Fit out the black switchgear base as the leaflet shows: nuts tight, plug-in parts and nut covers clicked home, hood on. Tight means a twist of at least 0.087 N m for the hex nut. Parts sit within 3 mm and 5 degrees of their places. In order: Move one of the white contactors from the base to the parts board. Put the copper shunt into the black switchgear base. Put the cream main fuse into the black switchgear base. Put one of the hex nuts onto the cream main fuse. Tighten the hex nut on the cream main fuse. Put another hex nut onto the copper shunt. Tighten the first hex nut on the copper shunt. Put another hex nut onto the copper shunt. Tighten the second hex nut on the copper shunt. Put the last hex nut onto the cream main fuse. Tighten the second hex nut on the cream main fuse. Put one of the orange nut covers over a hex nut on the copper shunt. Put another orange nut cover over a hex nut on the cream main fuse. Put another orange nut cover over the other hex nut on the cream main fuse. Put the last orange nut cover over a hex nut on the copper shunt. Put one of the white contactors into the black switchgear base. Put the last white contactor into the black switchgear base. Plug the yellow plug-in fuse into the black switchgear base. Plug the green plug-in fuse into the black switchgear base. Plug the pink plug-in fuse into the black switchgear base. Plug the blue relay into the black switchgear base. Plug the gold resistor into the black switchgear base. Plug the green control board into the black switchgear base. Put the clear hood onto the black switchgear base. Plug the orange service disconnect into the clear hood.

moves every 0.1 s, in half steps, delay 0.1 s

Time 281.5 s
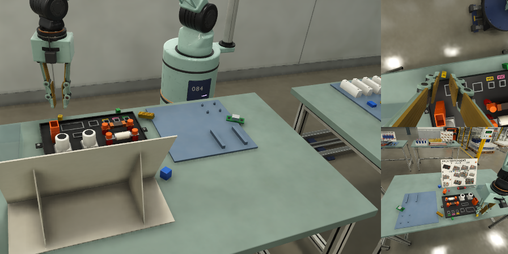C534 R400683547500600499600500506028e456523620

R498526504
R500510500
hold
hold
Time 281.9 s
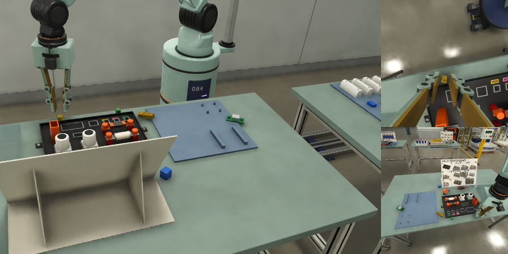C534 R399688548500600500600500505028e454525618

R502518499
R502534499
R500540500
R500530500
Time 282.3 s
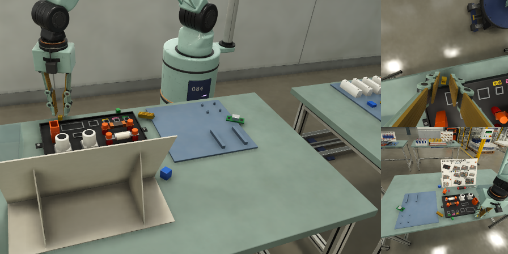C534 R400692548500600500600500505028e454527617

R500516500
hold
hold
R500500500499500498472
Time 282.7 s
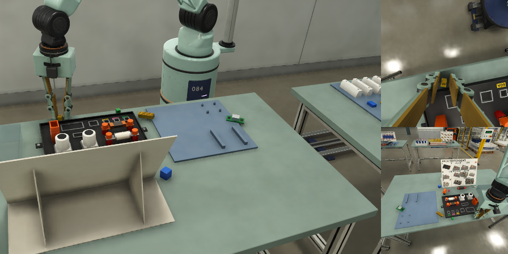C534 R399695548500600500600500505028e452529615

hold
hold
hold
hold
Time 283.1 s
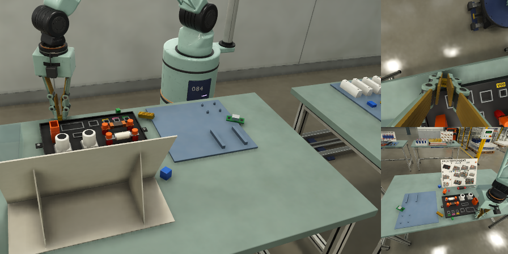C534 R399695548500600500600500505013e452529615

hold
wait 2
R506466501
R519438499500498500500
R556434500501488502500
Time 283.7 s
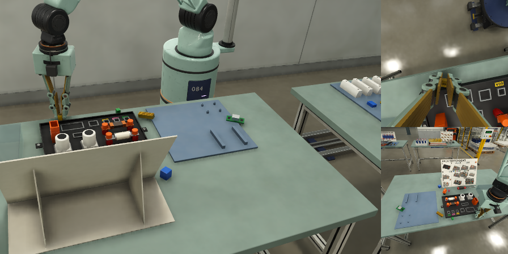C534 R400691548500600500600500505013e453528616

R589464500503476501500
R612490501503472501500
R616500500502472499500
R618508499502472496500
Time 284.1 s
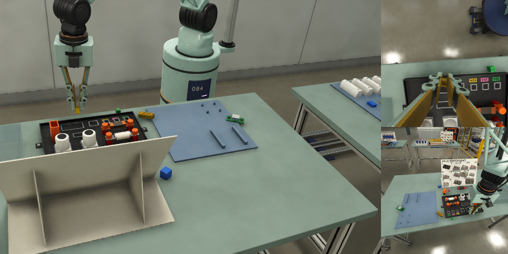C534 R418684548498600500598502520013e465519620

R614510500501472494500
R585518500501478494500
R553524503501486494500
R522520500
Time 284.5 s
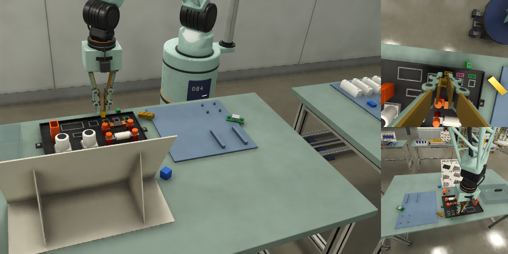C534 R438687548498600500593502537013e477515618

R507508500
hold
hold
R500510500498502501500
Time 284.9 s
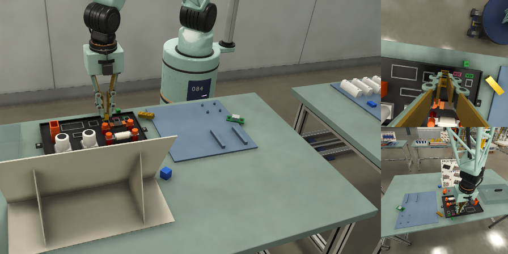C534 R440689548501600500592499538013e476516617

R500518500498504501500
R500520500
R500516500
R500516500
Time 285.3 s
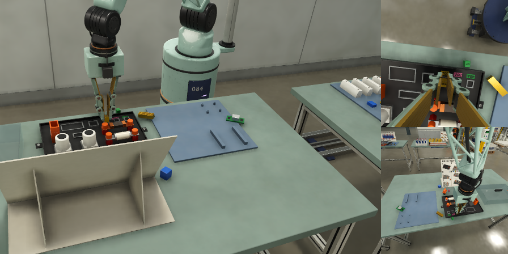C534 R440692548500600500593500537013e476517616

R500522500
hold
R500512500
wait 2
R500504500
R500498500
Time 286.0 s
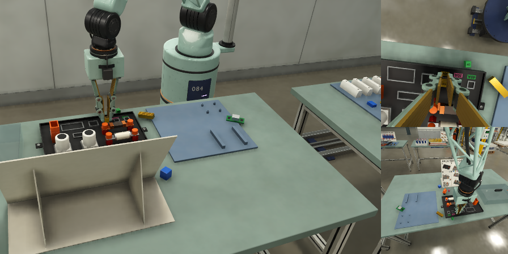C534 R440693548500600499593500537013e475518615

hold
R500498500
hold
hold
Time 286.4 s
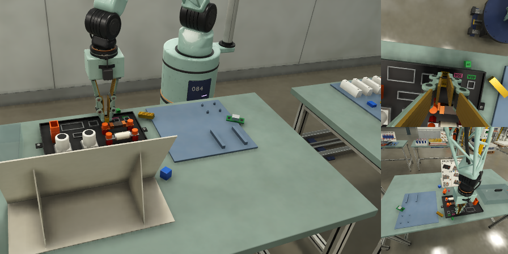C534 R440693548500600500593500537013e475518615

R500500500500500500514
R500502500500500500510
hold
hold
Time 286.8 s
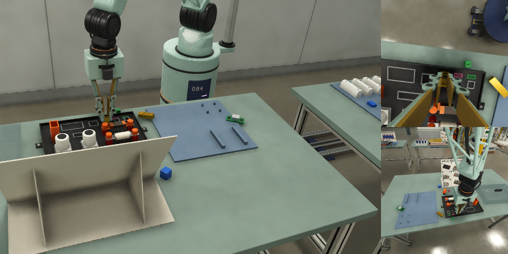C534 R440693548500600499593500537016e475518615

hold
hold
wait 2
R502474503500500500505
R504450509
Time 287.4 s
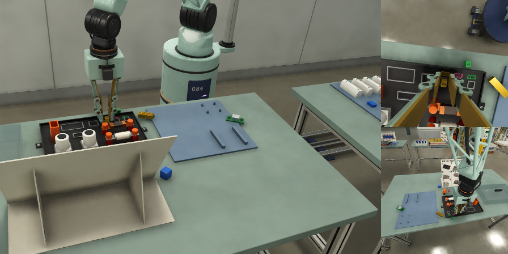C534 R440693548500600500593500537023e475518615

R514442534500492500500
R523460559500484500500
R530484579502480499500
R530502579502480499500
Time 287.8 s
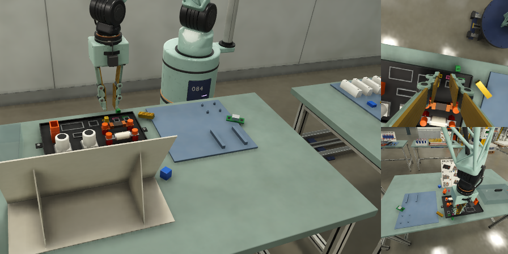C534 R443684554500600499591500542028e479511624

R521522556504486499500
R511524531
R504520509503498498500
hold
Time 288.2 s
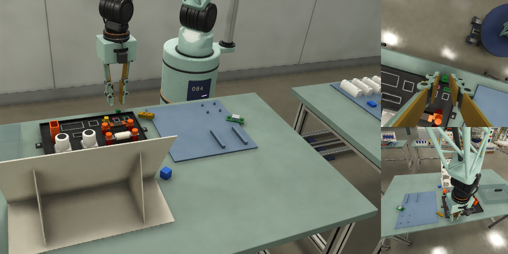C534 R447687566500600499586501551028e481507629

hold
hold
R500518500501500502500
R500534500
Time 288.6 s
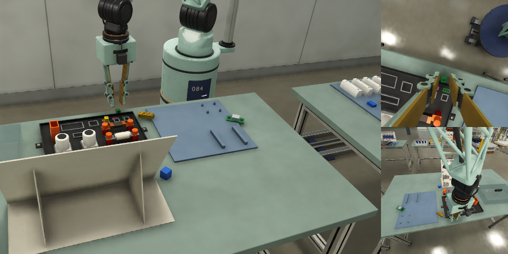C534 R447688567501600500586500551028e481508628

R500540500
R500530500
R500516500
R500506500
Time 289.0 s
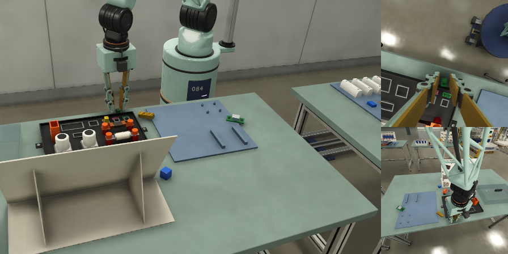C534 R447695567500600501586500551028e478511623

hold
R500500500500500500472
R500500500
hold
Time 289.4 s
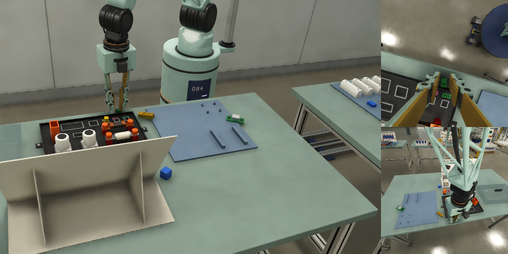C534 R447695567500600500586500551023e478512623

hold
hold
hold
R502468496
R509438489
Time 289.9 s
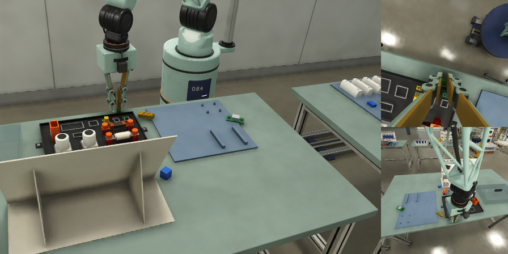C534 R447695567500600500586500551013e478512623

R532440466500512500500
R553476442500522500500
R551510443502522499500
R534524465501514497500
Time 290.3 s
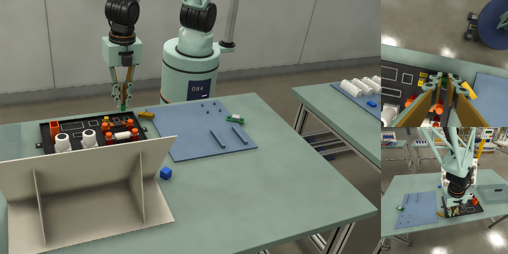C534 R455686559499600501591501542013e485508626

R515522483
R505510497496502498500
hold
hold
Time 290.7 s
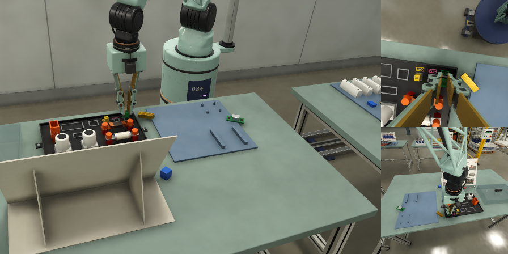C534 R458689556500600500592500538013e486511621

R500508500500502500500
R500516500500504500500
R499520498
R500516500
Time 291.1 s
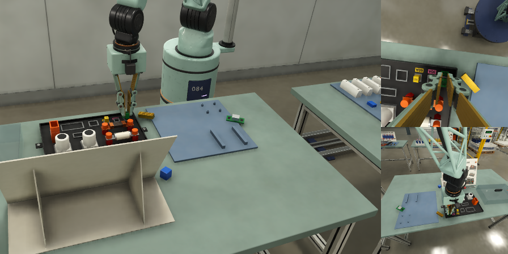C534 R458691556500600500593500537013e486511620

R500518500
R500520500
R500518500
hold
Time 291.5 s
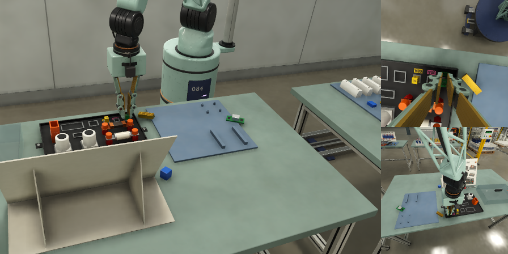C534 R458693556500600499593500537013e485512619

hold
R500504500
R500498500
R500496500
hold
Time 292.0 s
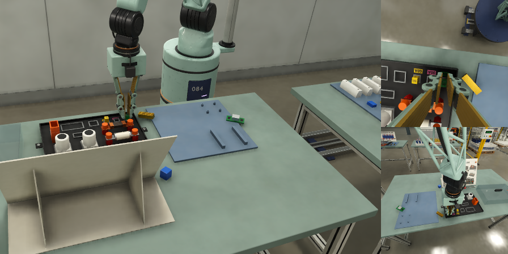C534 R458693556500600500593500537013e485512618

hold
R500500500500500500514
R500502500500500500510
hold
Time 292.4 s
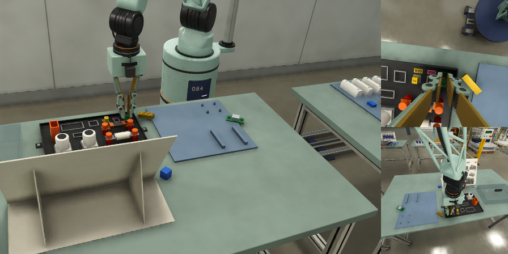C534 R458693556500600500593500537013e485512618

hold
hold
hold
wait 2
R499470496500500500505
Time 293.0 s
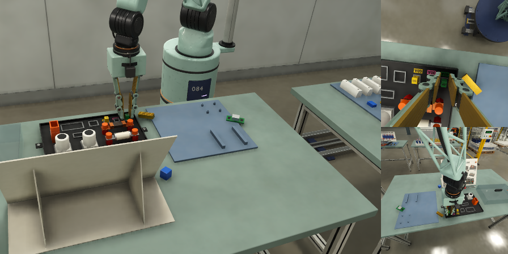C534 R458693556500600500593500537023e485512618

R501440484500498500500
R507432457500484500500
R510450423500468500500
R513474399502458499500
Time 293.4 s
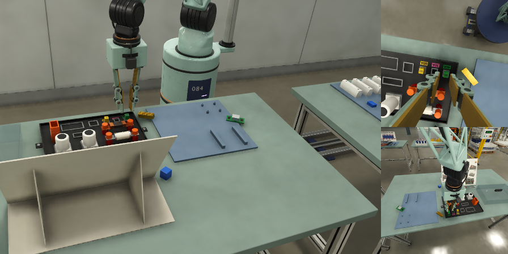C534 R458683550500600499590501543028e488509622

R515488391502456499500
R515498388500458500500
R515498388498458501500
R515496388497456499500
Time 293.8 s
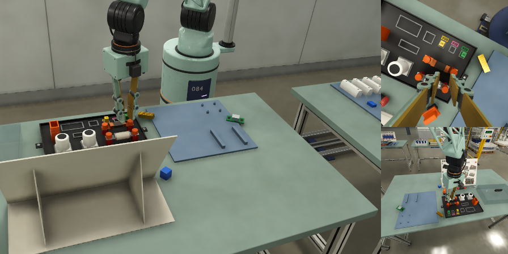C534 R461680528500600501573499568028e490516612

R515498388497456499500
R515498388496456501500
R517500389494458499500
R514518396494460499500
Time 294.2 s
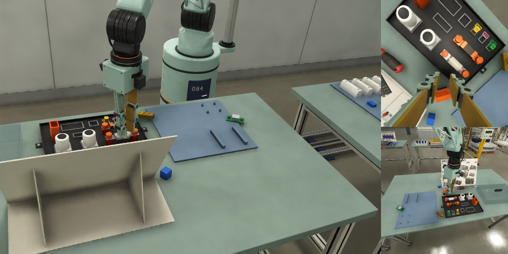C534 R464679505500600502549498587028e491526599

R511534413496466501500
R508546444496478501500
R503542476
R499526496
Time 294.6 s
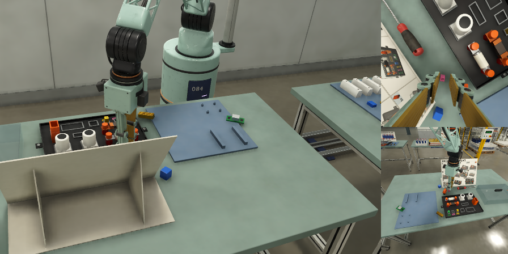C534 R466685491500600502530498595028e492538586

hold
R500500500
hold
hold
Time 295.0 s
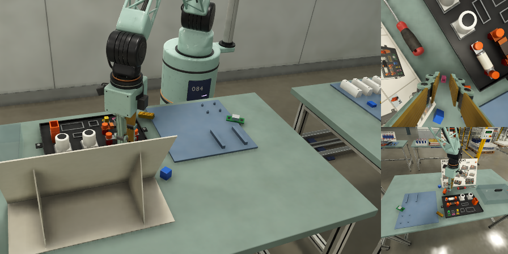C534 R466687490500600500530500595028e491538586

hold
R501516497
R501532497
R500540500
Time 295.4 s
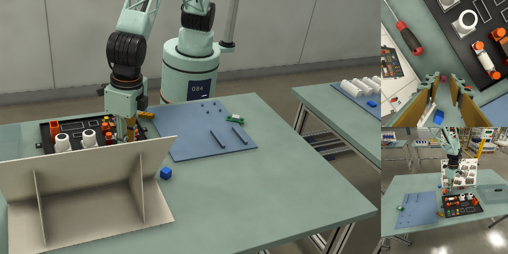C534 R466689490500600500530500595028e491539586

R501532502
R500518500
hold
hold
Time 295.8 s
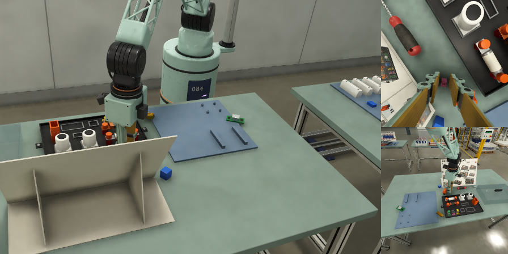C534 R466695490500600500530500595028e491542583

R500498500500498500472
hold
hold
hold
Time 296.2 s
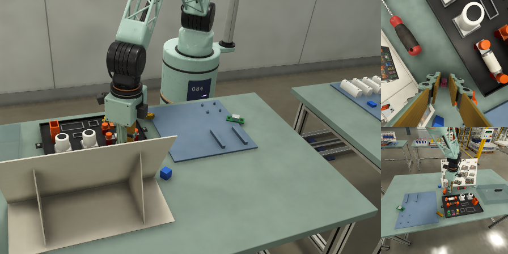C534 R466695490500600500530500596018e491542583

hold
hold
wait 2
R499470506
R496440515500504500500
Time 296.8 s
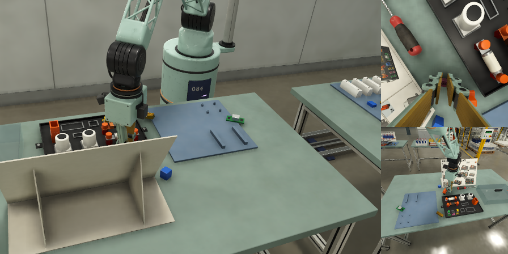C534 R466695490500600500530500596013e491542583

R487428545500518500500
R479448575500532500500
R473468598502540499500
R472478604502542499500
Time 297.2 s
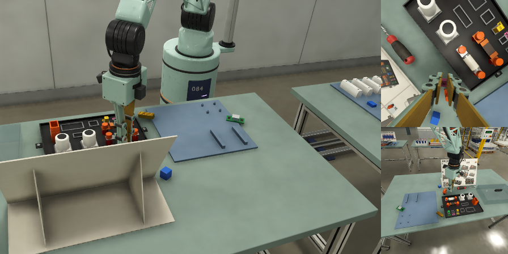C534 R463682501499600498544502590013e491531593

R468488606503544498500
R470488608506544498500
R470488608506544498500
R470490608504544499500
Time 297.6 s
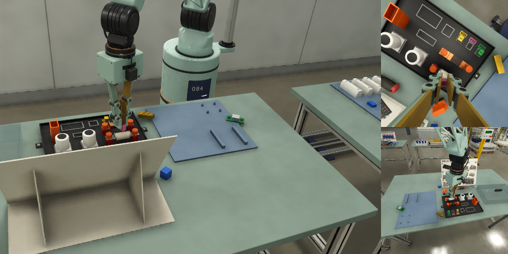C534 R457679523500600498569501572013e488519607

R468490609504544499500
R470496605504542499500
R474522590506536501500
R481548571506528501500
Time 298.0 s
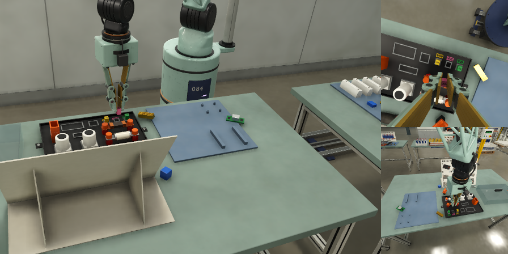C534 R451678544501600497588501547013e485511621

R488558540506516501500
R496546515
R500524500
R502510499
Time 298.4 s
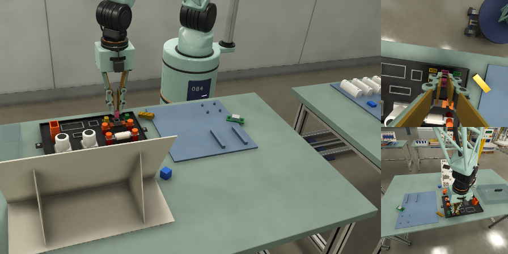C534 R449687552501600499592500538013e481512620

hold
hold
R498508501
R498516501
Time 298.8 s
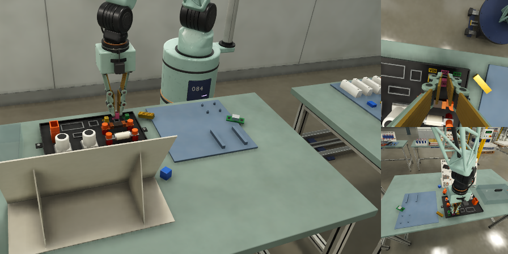C534 R449689552500600500592500539013e482513619

R500520500
R502516499
R500516500
R500520500
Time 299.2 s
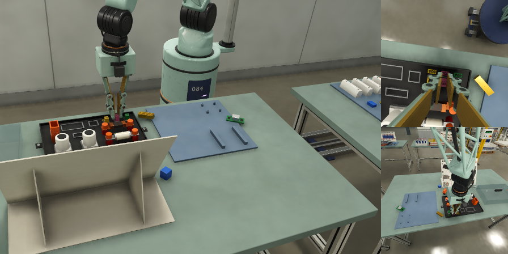C534 R449692552500600500592500539013e481514618

R500518500
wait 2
R500504500
R500498500
R500496500
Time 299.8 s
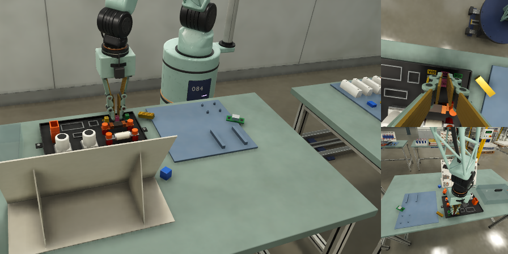C534 R449693552500600500592500539013e480515617

hold
hold
R500500500499500498515
R500500500500500500510
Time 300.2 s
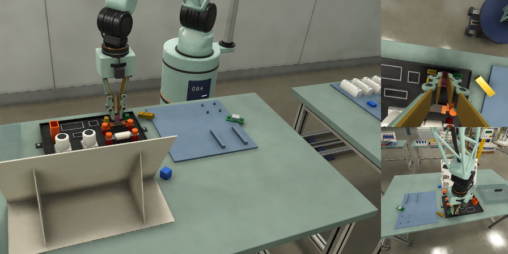C534 R449693552500600500592500539013e480515617

R500502500
hold
hold
hold
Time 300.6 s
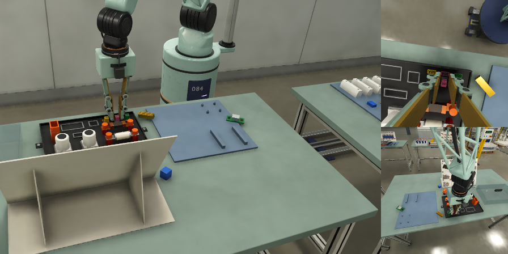C534 R449693552500600500592500539023e480515617

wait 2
R502468496
R507438488500496500500
R520430472500480500500
R530454455500460500519
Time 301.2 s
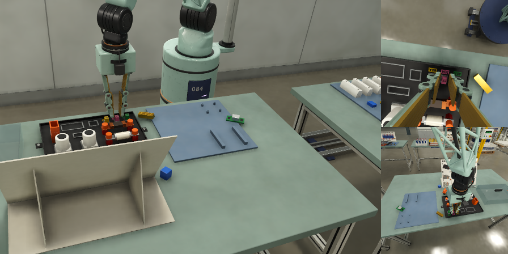C534 R449687551500600499592500540023e482512620

R541478440502446499500
R548486431502440499500
R550496427500438500500
R551498429499438498500
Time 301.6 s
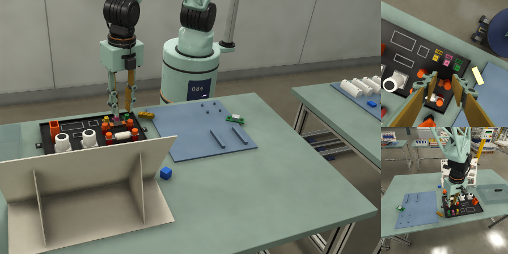C534 R457680540500600500573500568042e488512617

R550498427499438498500
R550498425499438498500
R551496426497438499500
R550496427496438498500
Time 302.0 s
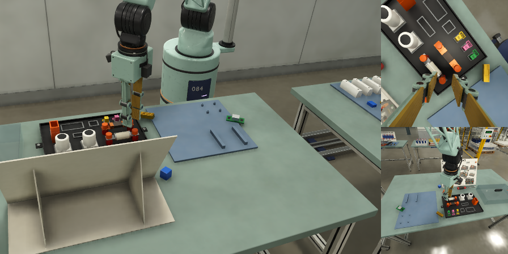C534 R467679525500600501537499593042e493517609

R551496429496438498500
R550498427497440499500
R551496426497440499500
R550496427499440498500
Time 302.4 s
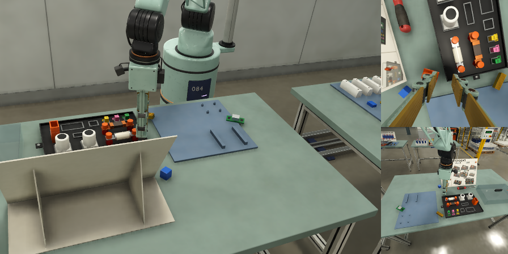C534 R478678510500600501493499600042e499522601

R550496427498438497500
R550498427496438498500
R550498427496440498500
R549500430497442499500
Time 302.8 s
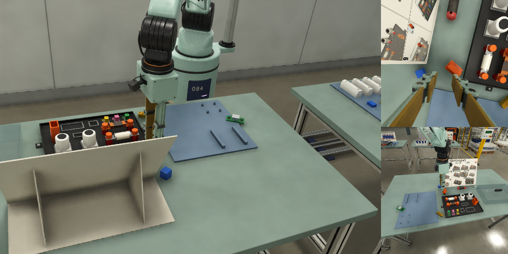C534 R488677495500600501450499587042e504529592

R544514436497446499500
R537532448497454499500
R520542469496474498500
R510542486
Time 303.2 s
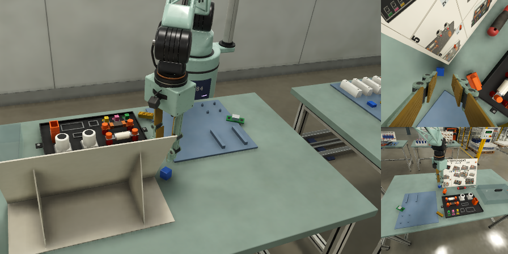C534 R497680482499600502421499561042e509538583

R501526497
R500512500497500499500
hold
hold
